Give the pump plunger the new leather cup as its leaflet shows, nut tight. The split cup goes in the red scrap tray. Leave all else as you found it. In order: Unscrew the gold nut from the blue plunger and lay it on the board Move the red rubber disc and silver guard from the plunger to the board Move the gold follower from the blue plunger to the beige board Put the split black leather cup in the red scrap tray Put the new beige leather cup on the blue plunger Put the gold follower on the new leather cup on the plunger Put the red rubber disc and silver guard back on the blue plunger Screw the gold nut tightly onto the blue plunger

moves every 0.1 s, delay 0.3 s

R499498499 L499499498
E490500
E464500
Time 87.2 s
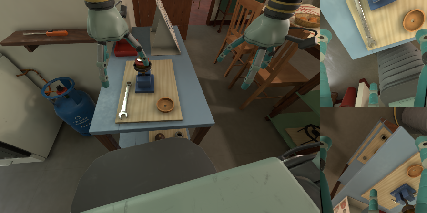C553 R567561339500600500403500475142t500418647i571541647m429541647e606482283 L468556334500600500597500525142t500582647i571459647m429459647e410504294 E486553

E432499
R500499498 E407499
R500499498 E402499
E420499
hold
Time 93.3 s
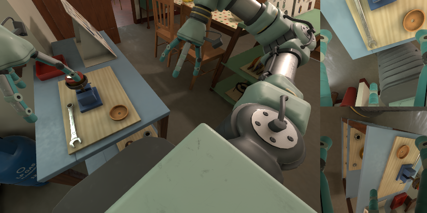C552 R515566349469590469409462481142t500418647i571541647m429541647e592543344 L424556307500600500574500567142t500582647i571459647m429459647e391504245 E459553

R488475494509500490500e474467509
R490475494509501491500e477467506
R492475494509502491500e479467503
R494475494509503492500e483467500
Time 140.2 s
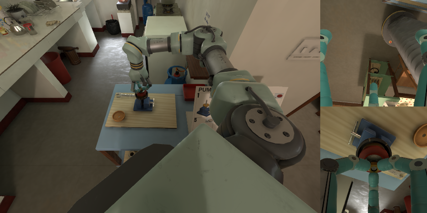C552 R472623376500600500400500507014t500485632i513508633m487508633e541552362 L392556267500600500574500567142t500582647i571459647m429459647e375509199 E459553

R501499499500433500500i493496495m507497495
R502498498500426500500i494496496
R502498499500423500500
R501498499500422500500
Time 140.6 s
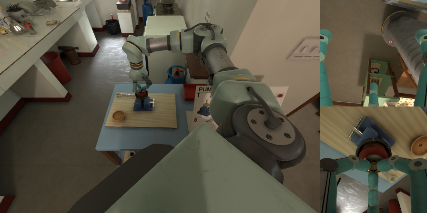C552 R472622376500600500403500478013t500486631i512508632m488507632e541549362 L392556267500600500574500567142t500582647i571459647m429459647e375508199 E459553

R501499499500422500500
R501499499500422500500
R501499499500421500500
R501499499500421500500
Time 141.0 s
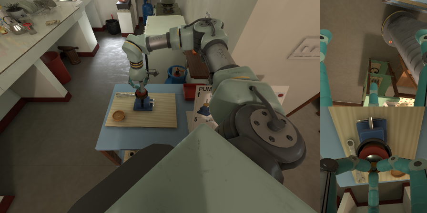C552 R472622376500600500447500415012t500486631i512507632m488507632e540546362 L392555267500600500574500567142t500582647i571459647m429459647e376508199 E459553

R501500499500421500500e492491500
R501500499500422500500
R501500499500422500500
R501500499500422500500
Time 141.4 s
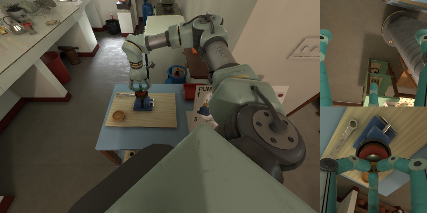C552 R472622376500600500524500403012t500486631i512507632m488507632e539544362 L392555267500600500574500567142t500582647i571459647m429459647e375508199 E459553

R501500499500421500500
R501500499500421500500
R502500499500421500500
R502500498500421500500
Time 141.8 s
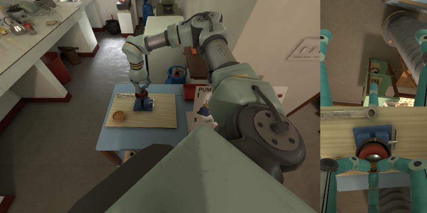C552 R472623376500600500587500450012t500486631i512507632m488507631e538542362 L392556267500600500574500567142t500582647i571459647m429459647e375509199 E459553

R502500498500421500500
R501500498499421500500
R501500499499422500500
R501500499500422500500
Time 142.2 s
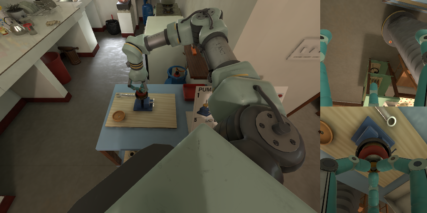C552 R473623376500600501596500528012t500486631i512507632m488507631e538540362 L392556267500600500574500567142t500582647i571459647m429459647e375509199 E459553

R501500499500422500500e493493499
R501500498500421500500
R501500498500421500500
R501500498500429500500
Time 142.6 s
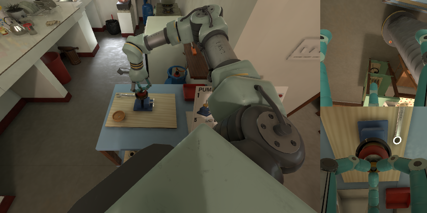C552 R472623376500600500546500589012t500486631i512507631m488507631e537538362 L392556267500600500574500567142t500582647i571459647m429459647e375509199 E459553

R501500498500450500500
hold
hold
hold
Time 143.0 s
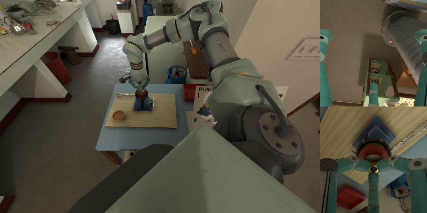C552 R472623376500600500471500596012t500486631i512507632m488507631e536535362 L392556267500600500574500567142t500582647i571459647m429459647e375509199 E459553

Rt500503499i493498496m505497497
hold
R501499499
hold
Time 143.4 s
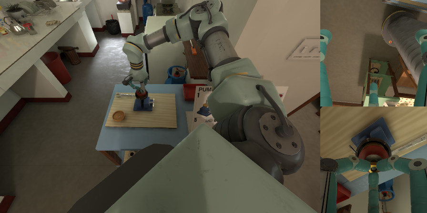C552 R472623376500600500455500590012t500486631i512507632m488507631e536535361 L392556267500600500574500567142t500582647i571459647m429459647e375509199 E459553

hold
hold
R501499499500500500500
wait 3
Ri495498497m505498498
Rt500501500i498499499m502499499
Rt500499500i501500500m499500500
Rt500498500i502501500m498501500
Rt500496500i503502500m497502500
Rt500496500i503502500m496502500
hold
Rt500498500i502501500
R501498499500502500500t500498501m499501501
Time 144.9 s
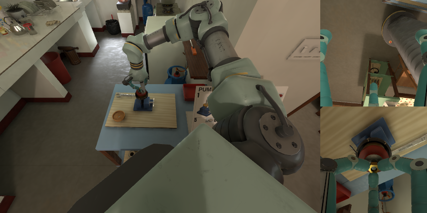C552 R472622376500600500455500589015t500484631i514508632m486508632e536535361 L392556267500600500574500567142t500582647i571459647m429459647e375509199 E459553

R501499498500521500500i502501501m499501501
R501499498500543500500
R501500498500562500500
R501499499500572500500
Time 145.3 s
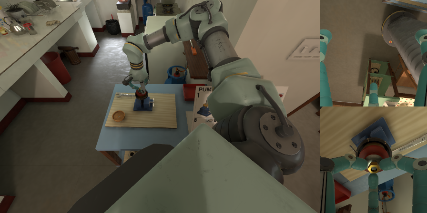C552 R472623376500600500455500589023t500480631i517510632m483509632e536535361 L392556267500600500574500567142t500582647i571459647m429459647e375509199 E459553

R501499499500577500500
R501499499500578500500
R501499499500579500500
R501498499500579500500
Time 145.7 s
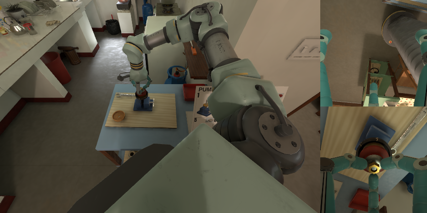C552 R472623376500600500513500599025t500479632i518511633m482510633e536536362 L392556267500600500574500567142t500582647i571459647m429459647e375509199 E459553

R501499499500579500500
R501499499501579500500
R501499498501579500500e497507501
R500498499501579500500
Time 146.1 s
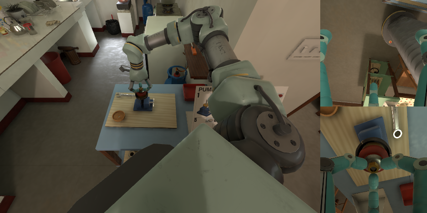C552 R473623376500600500581500559025t500479632i518511633m482510633e537538362 L392556267500600500574500567142t500582647i571459647m429459647e375509199 E459553

R500498498500579500500
R500499499500579500500
R501499499500579500500
R501499499500579500500
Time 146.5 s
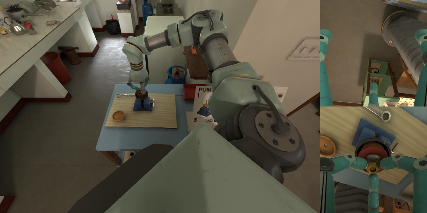C552 R473623376500600500598500482025t500479632i518511633m482510633e538541362 L392557267500600500574500567142t500582647i571459647m429459647e375509199 E459553

R501498499500579500500
R501499499500579500500e499507500
R500499499500579500500
R500498499500579500500
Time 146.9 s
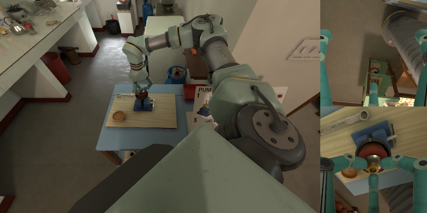C552 R473623376500600500555500416025t500479632i518511633m482510633e539543362 L392557267500600500574500567142t500582647i571459647m429459647e375509199 E459553

R500498499500579500500
R500498499500579500500
R501499499500579500500
R501499499500579500500
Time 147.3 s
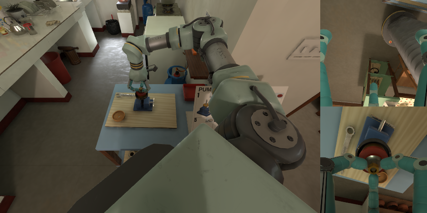C552 R472623376500600500487500401025t500479632i518511633m482510633e539545362 L392556267500600500574500567142t500582647i571459647m429459647e375509199 E459553

R501499499500579500500
R501498499500576500500
R501499498500558500500
R501498499500536500500
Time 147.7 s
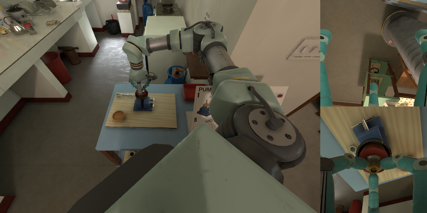C552 R472623376500600500414500450025t500479632i518511633m482510633e540548362 L392556267500600500574500567142t500582647i571459647m429459647e375508199 E459553

R501499498500517500500
hold
hold
hold
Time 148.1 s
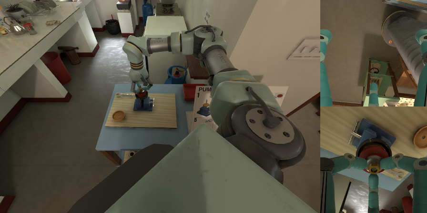C552 R472623376500600500400500506025t500479632i518511633m482510633e541552362 L392556267500600500574500567142t500582647i571459647m429459647e375509199 E459553

hold
Rt500504500i497498500m503498500
Rt500505500i496497500m504498500
Rt500505500i496497500m505498500
Rt500504500i495497500m505497500
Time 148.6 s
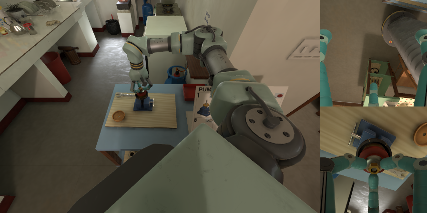C552 R472623376500600500400500509025t500479632i518511633m482510633e541552362 L392556267500600500574500567142t500582647i571459647m429459647e375509199 E459553

Rt500504500i495497500m505497500
Ri499500499m500500499
Rt500500499i498499498m503499498
Rt500502498i495497496m506497496
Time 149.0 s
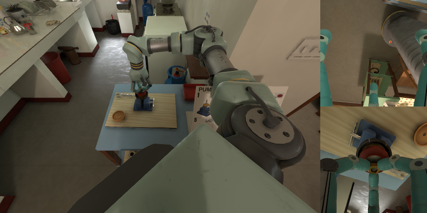C552 R472623376500600500400500509015t500485632i514508633m487508633e541552362 L392556267500600500574500567142t500582647i571459647m429459647e375509199 E459553

Rt500503497i492495495m509495495
Rt500504497m508495494
R501498499500498500500
R501498499500480500500m507496495
R501498499500459500500
R501498499500440500500
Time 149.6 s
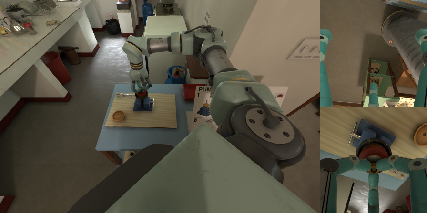C552 R472623376500600500400500509012t500486632i513507632m488507633e541552362 L392556267500600500574500567142t500582647i571459647m429459647e375508199 E459553

R501498499500430500500e493487501
R501498499500425500500
R501497499500424500500
R501497499500423500500
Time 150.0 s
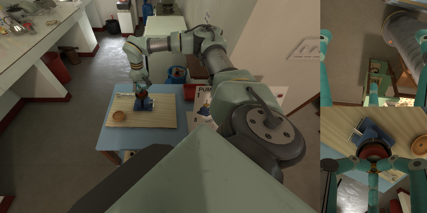C552 R472623376500600500402500479012t500486632i513507632m487507632e541551362 L392556267500600500574500567142t500582647i571459647m429459647e375508199 E459553

R501497499500423501500
R501497499500423501500
R501497499500423501500
R501497499500423500500
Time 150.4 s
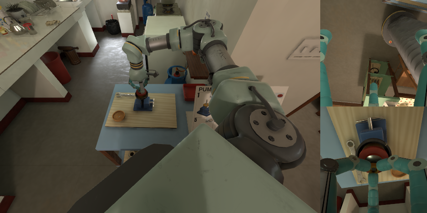C552 R472623376500600499436500423012t500486632i512507632m487507632e540547362 L392556267500600500574500567142t500582647i571459647m429459647e375508199 E459553

R501498499501423500500
R501498499501423500500
R501498499500423500500
R501497498500423500500
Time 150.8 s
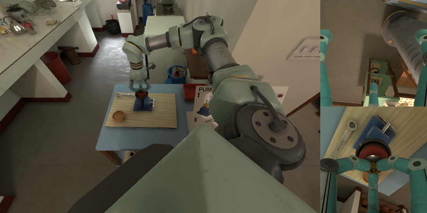C552 R473623375500600499520499402012t500486632i512507632m487506633e539544362 L392556267500600500574500567142t500582647i571459647m429459647e375508199 E459553

R501498499500423500500
R501498498500423500500e494489499
R501497498500423500500
R501497498500423500500m508498495
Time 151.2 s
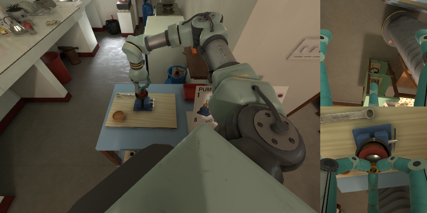C552 R473623376500600500578500437012t500486632i512507632m487506633e538542362 L392556267500600500574500567142t500582647i571459647m429459647e375508199 E459553

R501498499500423500500
R501498499500423500500
R501498499500423500500
R501498499500423500500
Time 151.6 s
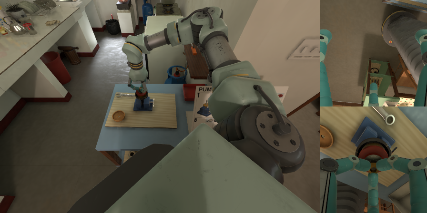C552 R473623376500600500598500521012t500486632i512506632m487506632e538539362 L392556267500600500574500567142t500582647i571459647m429459647e375508199 E459553

R501498499500426500500
R501498499500443500500
hold
R501499499500483500500
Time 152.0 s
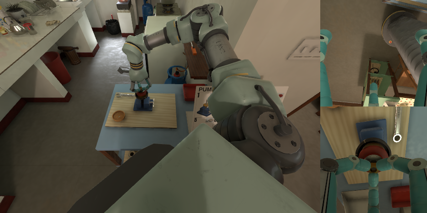C552 R472623376500600500554500584012t500486632i512506632m488507632e537537362 L392556267500600500574500567142t500582647i571459647m429459647e375508199 E459553

Rt500503498i494497496m506497497
Ri495498497m505498498
Rt500503499
hold
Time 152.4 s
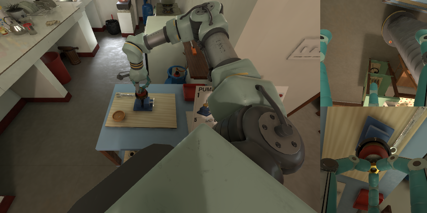C552 R472622376500600500510500599012t500486632i513506632m488507632e536536362 L392556267500600500574500567142t500582647i571459647m429459647e375508199 E459553

R501498499
R501497499
R501495499
R501493499
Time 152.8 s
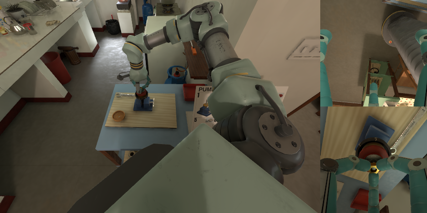C552 R472622376500600500507500600013t500486632i513506633m488507633e537536362 L392556267500600500574500567142t500582647i571459647m429459647e375508199 E459553

R501490497
R505480490
R510469480
R517470464
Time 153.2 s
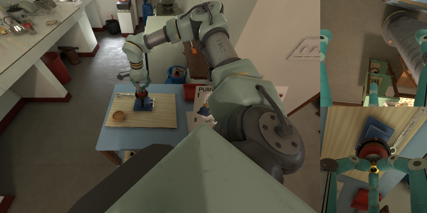C552 R472622376500600500507500600013t500486632i513506633m488507633e537535362 L392556267500600500574500567142t500582647i571459647m429459647e375508199 E459553

R524479449
R528493438
R529504434
R525520439
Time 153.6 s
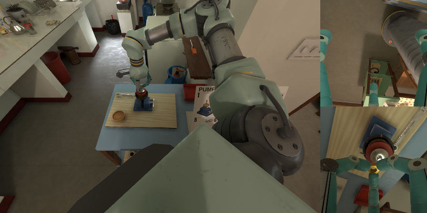C552 R474615372500600501507499600013t500486632i513506633m488507633e541531361 L392556267500600500574500567142t500582647i571459647m429459647e375508199 E459553

R520537449t500503498i495498497m505497497e501518503
R513553466
R507564481
R504570492499500500500
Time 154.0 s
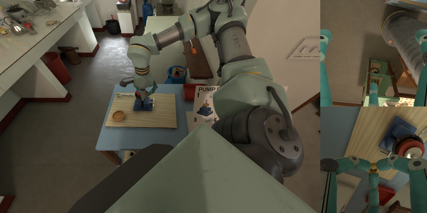C552 R482615354500600501507499600013t500486632i513506633m488507633e548530360 L392556267500600500574500567142t500582647i571459647m429459647e375509199 E459553

R503573497
R503570499i494497496m506496496
R502564499t500504497i493497495m507496495
R501552498
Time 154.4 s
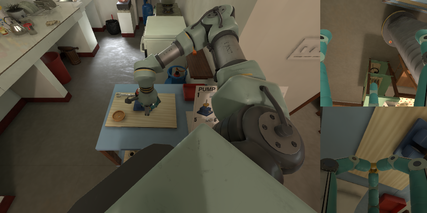C552 R486632346500600500507500600013t500486632i513507633m487507633e545539362 L392556267500600500574500567142t500582647i571459647m429459647e375508199 E459553

R501539498
R501526498
R501517498
hold
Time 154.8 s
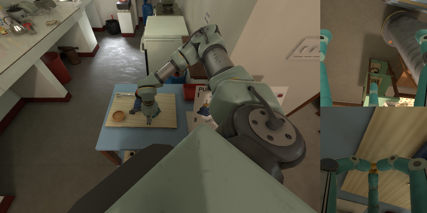C552 R486652346501600500507500600012t500486632i512507632m487507633e541552362 L392556267500600500574500567142t500582647i571459647m429459647e375508199 E459553

hold
hold
hold
Rt500503498i495497497m506497496
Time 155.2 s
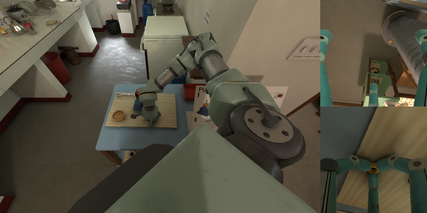C552 R486659346500600500507500600012t500486631i512507632m487507633e540557362 L392556267500600500574500567142t500582647i571459647m429459647e375508199 E459553

R500498499t500501499i498499499m502499499
R500494499t500499500i501500500m499500500
R500489498t500498500i501501500m498501500
R500481499t500497500i502502500m497502500
R501473499t500496500i503502500m497502500
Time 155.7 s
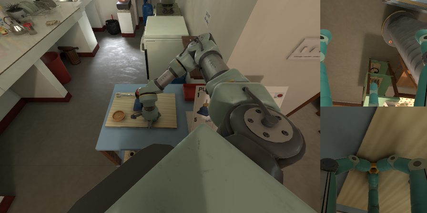C552 R486660346500600500507500600013t500486632i513507632m487507633e539558362 L392556267500600500574500567142t500582647i571459647m429459647e375508199 E459553

R501461500t500489502i510506500m490506500
R501449499t500484503i516510504m484510504
R500438499t500482510i518511512m483511512
R500432499t500482513e510457498
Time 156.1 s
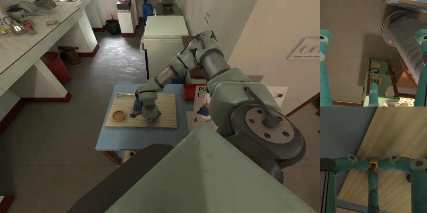C552 R486656346500600500507500600019t500482632i515508632m484508633e540555362 L392556267500600500574500567142t500582647i571459647m429459647e375508199 E459553

R500428499500498500500i510506510m490506509
R499428501500495500500i505503504
R495434511500493500500
R489445525500491499500
